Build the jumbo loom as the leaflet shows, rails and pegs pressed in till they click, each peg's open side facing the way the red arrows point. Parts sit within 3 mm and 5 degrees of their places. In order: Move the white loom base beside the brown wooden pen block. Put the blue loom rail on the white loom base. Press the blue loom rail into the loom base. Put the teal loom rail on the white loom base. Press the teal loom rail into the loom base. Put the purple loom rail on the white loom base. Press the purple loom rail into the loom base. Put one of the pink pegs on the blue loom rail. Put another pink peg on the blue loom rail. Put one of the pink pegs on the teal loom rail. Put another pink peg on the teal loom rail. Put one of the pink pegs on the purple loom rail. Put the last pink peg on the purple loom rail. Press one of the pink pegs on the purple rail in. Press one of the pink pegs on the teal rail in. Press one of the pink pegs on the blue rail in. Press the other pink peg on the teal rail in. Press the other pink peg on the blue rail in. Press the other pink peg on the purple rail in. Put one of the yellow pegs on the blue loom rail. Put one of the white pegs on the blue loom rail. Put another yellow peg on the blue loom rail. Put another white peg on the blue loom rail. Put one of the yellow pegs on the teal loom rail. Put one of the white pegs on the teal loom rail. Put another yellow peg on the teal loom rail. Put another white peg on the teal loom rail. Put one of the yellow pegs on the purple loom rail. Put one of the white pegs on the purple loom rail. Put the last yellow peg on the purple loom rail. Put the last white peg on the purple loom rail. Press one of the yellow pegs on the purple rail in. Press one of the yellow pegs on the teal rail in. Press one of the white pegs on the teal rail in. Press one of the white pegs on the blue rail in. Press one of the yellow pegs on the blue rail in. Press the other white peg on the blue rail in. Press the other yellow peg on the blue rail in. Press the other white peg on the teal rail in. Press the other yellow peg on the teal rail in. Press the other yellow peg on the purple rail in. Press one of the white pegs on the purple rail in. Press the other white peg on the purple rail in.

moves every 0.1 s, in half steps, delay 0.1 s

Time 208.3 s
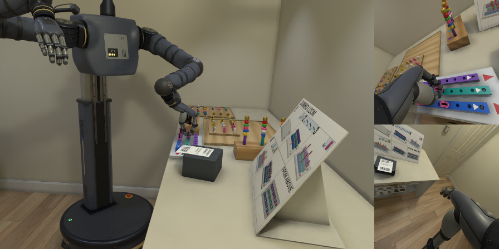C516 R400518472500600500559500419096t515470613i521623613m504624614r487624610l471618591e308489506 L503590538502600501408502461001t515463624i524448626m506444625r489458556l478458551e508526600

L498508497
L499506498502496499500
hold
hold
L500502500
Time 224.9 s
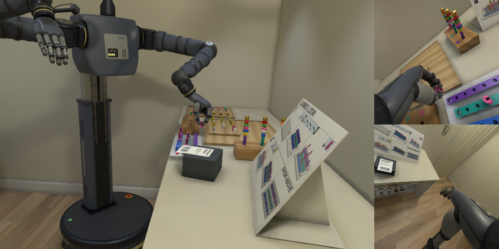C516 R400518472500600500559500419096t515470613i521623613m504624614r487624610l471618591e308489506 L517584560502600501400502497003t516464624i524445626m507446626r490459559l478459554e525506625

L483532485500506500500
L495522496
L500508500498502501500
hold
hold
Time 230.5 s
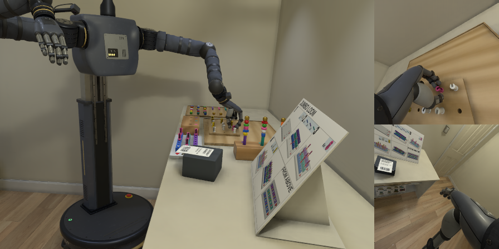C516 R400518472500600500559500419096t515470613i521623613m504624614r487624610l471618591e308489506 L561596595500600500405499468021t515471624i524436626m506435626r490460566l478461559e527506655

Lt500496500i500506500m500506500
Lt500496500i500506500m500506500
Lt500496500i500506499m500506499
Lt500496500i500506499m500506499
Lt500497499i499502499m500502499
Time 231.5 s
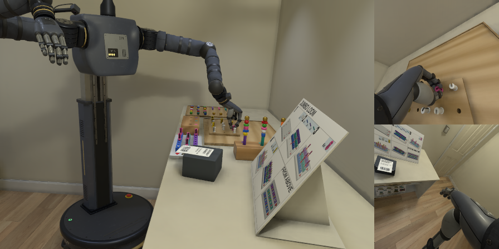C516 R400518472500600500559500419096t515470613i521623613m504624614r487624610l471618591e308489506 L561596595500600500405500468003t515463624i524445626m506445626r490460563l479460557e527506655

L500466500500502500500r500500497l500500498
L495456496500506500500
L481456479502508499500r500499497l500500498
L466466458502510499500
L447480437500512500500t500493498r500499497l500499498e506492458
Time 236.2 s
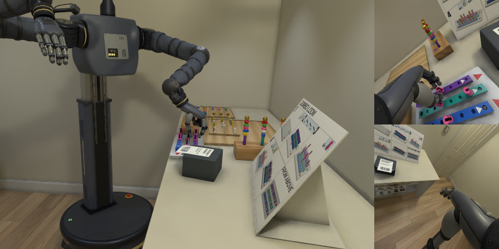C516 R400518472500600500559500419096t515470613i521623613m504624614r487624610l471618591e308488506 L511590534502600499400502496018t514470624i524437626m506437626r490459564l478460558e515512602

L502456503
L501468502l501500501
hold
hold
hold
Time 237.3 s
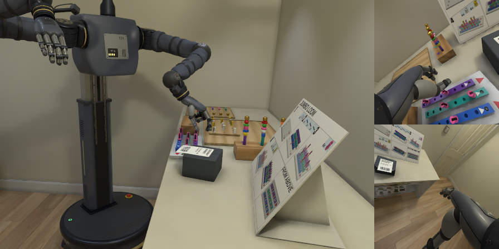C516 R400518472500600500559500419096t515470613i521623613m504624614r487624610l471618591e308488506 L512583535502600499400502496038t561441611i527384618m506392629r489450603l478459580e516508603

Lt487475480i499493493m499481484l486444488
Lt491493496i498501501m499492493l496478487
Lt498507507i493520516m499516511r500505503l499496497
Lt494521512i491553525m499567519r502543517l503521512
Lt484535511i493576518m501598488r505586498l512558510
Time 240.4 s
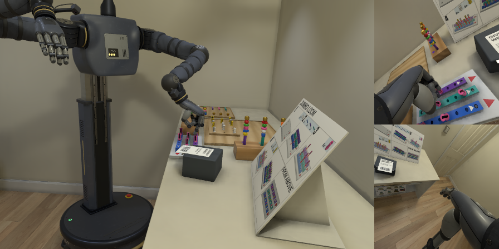C516 R400518472500600500559500419096t515470613i521623613m504624614r487624610l471618591e308489506 L508586528499600500400499496000t521456580i517449625m506457575r490460567l478462560e513511599

L463502438i500503499e452506446
L482502473
L499500496
hold
hold
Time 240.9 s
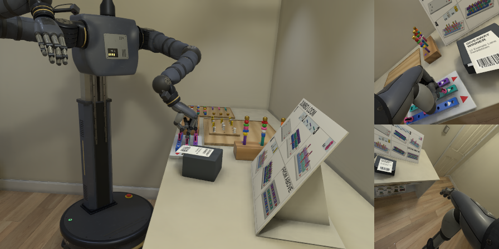C516 R400518472500600500559500419096t515470613i521623613m504624614r487624610l471618591e308488506 L502587518500600500400500496000t521456580i517454624m506457575r490460567l478462560e504512588

L500502500
L499504498
L502512499
L504518502
L502526503i500498501
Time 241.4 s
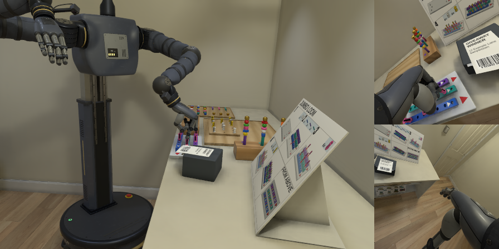C516 R400518472500600500559500419096t515470613i521623613m504624614r487624610l471618591e308488506 L503588517500600500400500496000t521456580i518455624m506457575r490460567l478462560e504513588

L501530504
L500524503
L498518504i499494502
L497498502
L493476508i498491503
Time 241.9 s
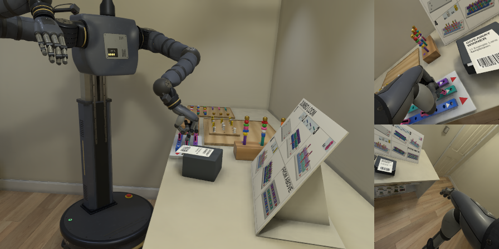C516 R400518472500600500559500419096t515470613i521623613m504624614r487624610l471618591e308488506 L503589517500600499400500496000t521456580i518456623m506457575r490460567l478462560e503514588

L481476532
L467486563i500499500e530488530
L461500580i500503499e531494534
L464500575
L477502545i500503499
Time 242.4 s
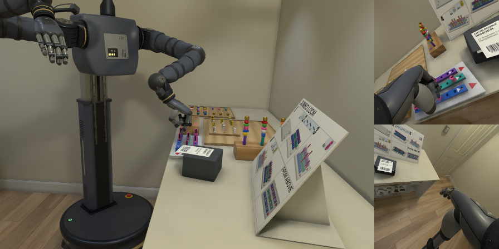C516 R400518472500600500559500419096t515470613i521623613m504624614r487624610l471618591e308488506 L496586531500600499400500496000t521456580i517451625m506457575r490460567l478462560e509512594

Li500501500
hold
L500500500
hold
L502504503
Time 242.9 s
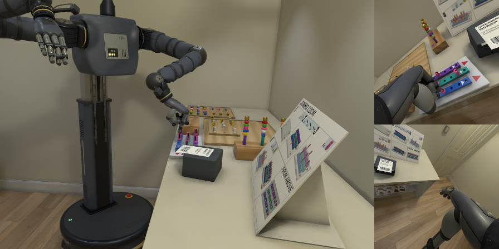C516 R400518471500600500559500419096t515470613i521623613m504624614r487624610l471618591e308488506 L494586534500600500400500496000t521456580i517452625m506457575r490460567l478462560e511512596

L505510504
L505514504
L502518503
L501524504
L501528504
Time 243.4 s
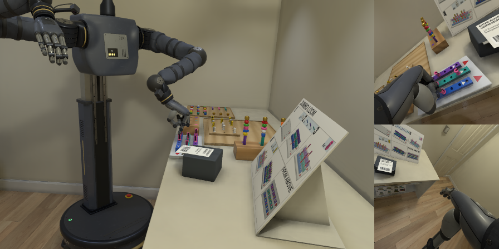C516 R400518472500600500559500419096t515470613i521623613m504624614r487624610l471618591e308488506 L495588535500600499400500496000t521456580i518455624m506457575r490460567l478462560e511513597

L501522504i499496501
L498518504i499495502
L498498504
L501478504
L534474512i499495502e521476521
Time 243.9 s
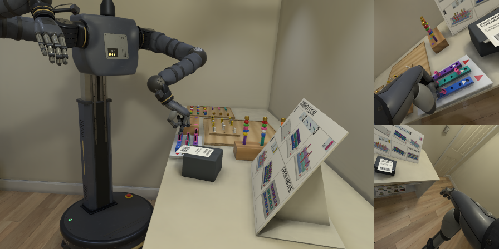C516 R400519472500600500559500419096t515470613i521623613m504624614r487624610l471618591e308488506 L495588535500600500400500496000t521456580i517453624m506457575r490460567l478462560e511514598

L559484521i500499500e531476537
L547496519i500501500e522486529
L519498508i500501500
hold
hold
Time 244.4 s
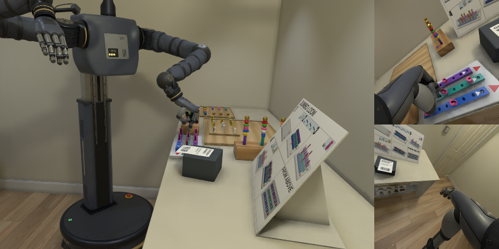C516 R400518472500600500559500419096t515470613i521623613m504624614r487624610l471618591e308488506 L504585539499600500400499496000t521456580i517452625m506457575r490460566l478462560e516510603

hold
hold
L500506503
L497512502
L498512501
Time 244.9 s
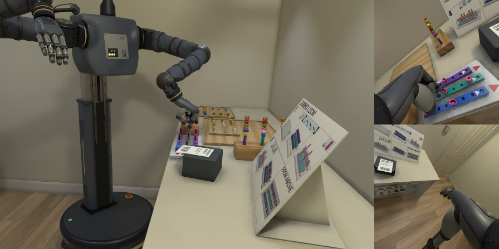C516 R400518472500600500559500419096t515470613i521623613m504624614r487624610l471618591e308488506 L504586539500600500400500496000t521456580i517453624m506457575r490460567l478462560e516510603

L500508500
hold
L498504501
L498510501i500498501
L498516501
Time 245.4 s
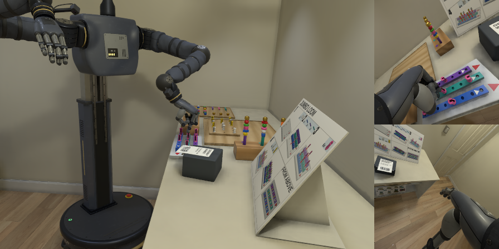C516 R400518472500600500559500419096t515470613i521623613m504624614r487624610l471618591e308488506 L503587538500600500400500496000t521456580i517454624m506457575r490460566l478462560e516511603

L498524501i499497501
L500530503
L500524503i499495502
L498520504i499493502
L498500504i499492503
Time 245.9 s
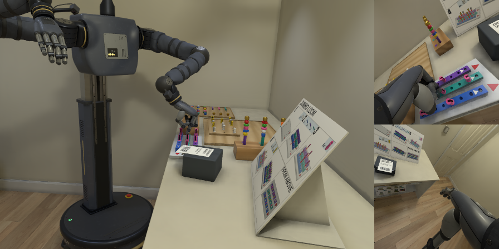C516 R400518472500600500559500419096t515470613i521623613m504624614r487624610l471618591e308488506 L503589538501600499400501496000t521456580i518457623m506457575r490460566l478462560e515513603

L497480510i499494502e507482502
L487476535i499493502
L470484566i499499500
L462496582i499500500
L463500576i500501500e514504532
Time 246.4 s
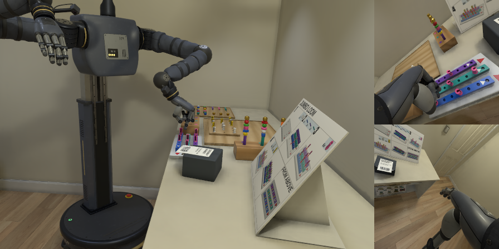C516 R400518471500600500559500419096t515470613i521623613m504624614r487624610l471618591e308489506 L499586548500600500400500496000t521456580i517453624m506457575r490460566l478462560e518511607

R500500500 L477502545i500499500
hold
L500502500
Li500501500
R501500502 L501500502i500502500
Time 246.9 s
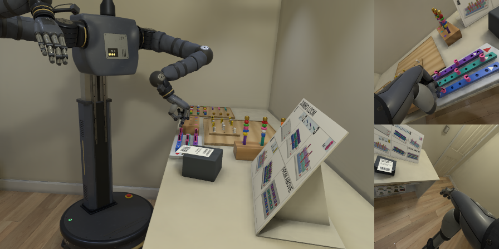C516 R400518471500600500559500419096t515470613i521623613m504624614r487624610l471618591e308488506 L495586556500600500400500496000t521456580i517452624m506457575r490460566l478462560e520511611

L503504500i500501500
L506510501i500499500
L506516501
L504520502
L501524504i500498501
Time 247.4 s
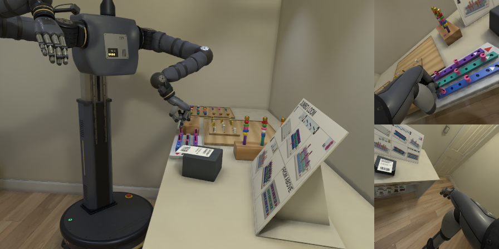C516 R400518472500600500559500419096t515470613i521623613m504624614r487624610l471618591e308488506 L496588556500600499400500496000t521457580i518456623m506457575r490460566l478462560e520512612

L501528504i499498501
L500522503i499497501
L498518504i499495502
L496498505i499493503
L502480503i498492503e507482502
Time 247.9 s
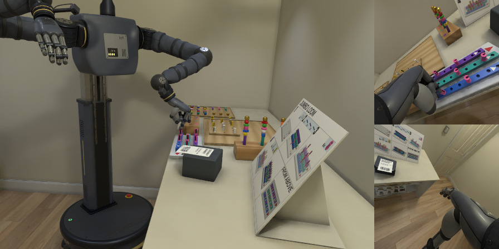C516 R400518472500600500559500419096t515470613i521623613m504624614r487624610l471618591e308488506 L496589556500600499400500496000t521456580i518457623m506457575r490460566l478462560e519513612

L532478499i498493502
L558486496i500498501
L573494497i500501500
L572496495
L546496498
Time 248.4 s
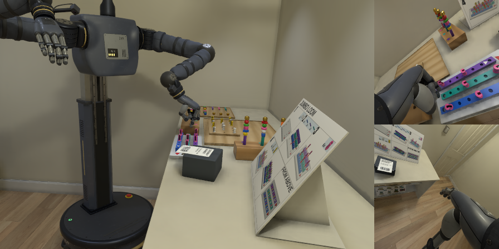C516 R400518472500600500559500419096t515470613i521623613m504624614r487624610l471618591e308489506 L508586556500600500400500496000t521456580i517451625m506457575r490460566l478462560e522509617

L517498499
hold
hold
L500506500
L500514500
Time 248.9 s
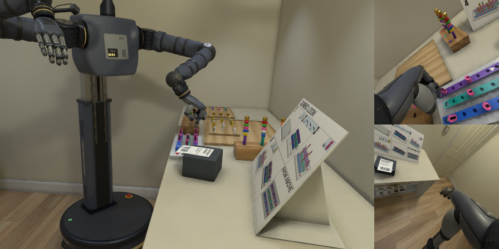C516 R400518472500600500559500419096t515470613i521623613m504624614r487624610l471618591e308489506 L512585555500600500400500496000t521456580i517453624m506457575r490460566l478462560e524508620

L501518502e497502492
L502520503e498504497
L501524504
L499530506
L501526504
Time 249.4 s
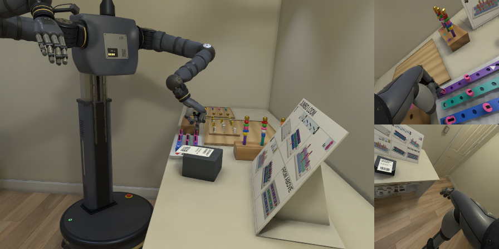C516 R400518472500600500559500419096t515470613i521623613m504624614r487624610l471618591e308488506 L513589555500600499400500496000t521456580i518456623m506457575r490460566l478462560e523509619

L498520504i499497501
L498500504
L498478504i499496501
L500460503i499495502
L497454502i500498501e506472505
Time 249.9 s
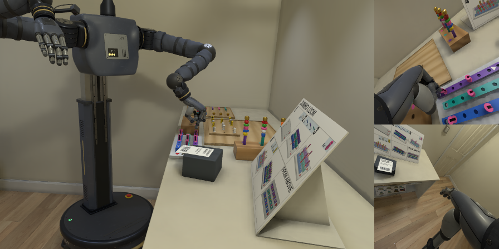C516 R400519471500600500559500419096t515470613i521623613m504624614r487624610l471618591e308488506 L513586555500600500400500496000t521456580i518454624m506457575r490460566l478462560e523509620

L497470502e504480502
Le502488499
hold
R502500499
hold
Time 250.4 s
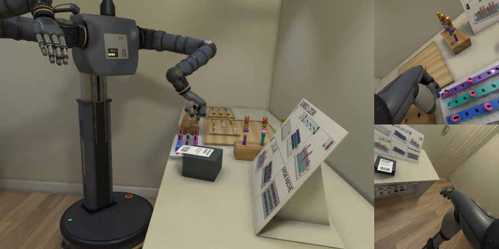C516 R400518471500600500559500419096t515470613i521623613m504624614r487624610l471618591e308488506 L512581556500600500400500496000t521456580i518452625m506457575r490460566l478462560e524504620

Le500528513
Le497554522
Le494562525
Le491556522
Le489556521
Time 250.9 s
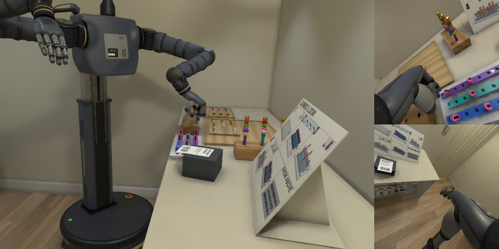C516 R400518472500600500559500419096t515470613i521623613m504624614r487624610l471618591e308488506 L512581556499600500400499496000t521456580i518452625m506457575r490460566l478462560e524513624

Le486556518
Le488544514
hold
hold
hold
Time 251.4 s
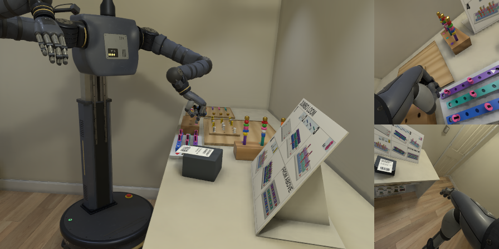C516 R400518472500600500559500419096t515470613i521623613m504624614r487624610l471618591e308489506 L513581556500600500400500496000t521456580i518452625m506457575r490460566l478462560e521525628

Lt500499503i499496501m500500501
Lt499502520i499480504m499499513
Lt496521539i501461503m498484535
Lt495545539i503457501m499453546
Lt496549522i507465497m501442534l501499500
Lt498535504i506479496m502459513
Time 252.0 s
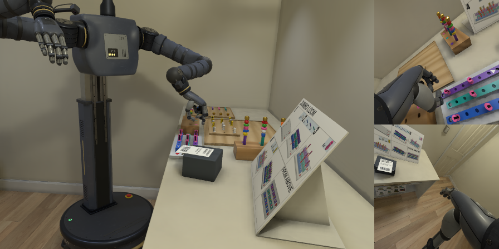C516 R400518472500600500559500419096t515470613i521623613m504624614r487624610l471618591e308489506 L512581556500600500400500496033t517476620i518416628m504439613r490460566l478462560e521525628

Lt499517497m501479500
Li501496499m500492499
hold
L500500503t500494501i500504501m500503500
L505500516500504500500t500485501i500512501m500512500
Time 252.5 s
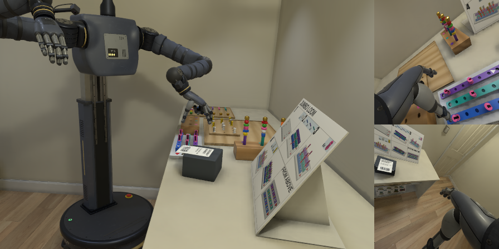C516 R400518472500600500559500419096t515470613i521623613m504624614r487624610l471618591e308489506 L512581556500600500400500496096t515512623i524395624m506394625r490460566l479461560e521524628

L511502537500510500500t500485501i500511500m500512500
L521504564500516500500t500488500i500508499m500512500
L530506588500520500500t500487500i500508499m500512500
L534508597500522500500t500486500i500511500m500512500
L536508596500524500500t500487500i500512500m500512500e503462626
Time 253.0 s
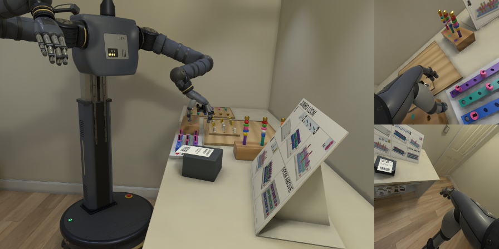C516 R400518471500600500559500419096t515470613i521623613m504624614r487624610l471618591e308489506 L516582568500600500400500507066t515492624i524410625m506411625r490460566l479461560e524522644

L536506596500526500500t500490500i500512500m500512500e493454629
L537502598500524500500t500491500i500512500m500512500e481450633
L537504600500524500500t500492500i500512500m500511500e467448628
L537506600500524500500t500498499i500502499m500502499r500500499l500500499
L538508599500524500500t500501500i500502500m500501500
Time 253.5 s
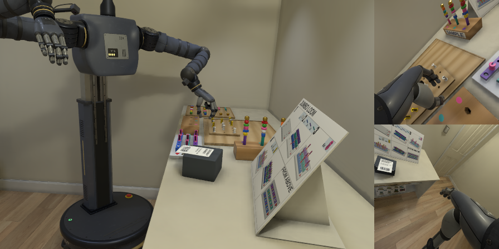C516 R400518471500600500559500419096t515470613i521623613m504624614r487624610l471618591e308488506 L526584595500600500404500529029t515475625i524430626m506431625r490460566l479461560e520510678

L538508596498524501500t500499500i500501500m500501500
L538506592498524501500t500494499i500505500m500504500r500500499l501500499
L534506587500522500500t500499500i500501500m500501500r500500501l501500500
L527518575500522500500t500499500i500501500m500501500
L517534558500520500500t500495499i500502499m500502499r500500499l500500499
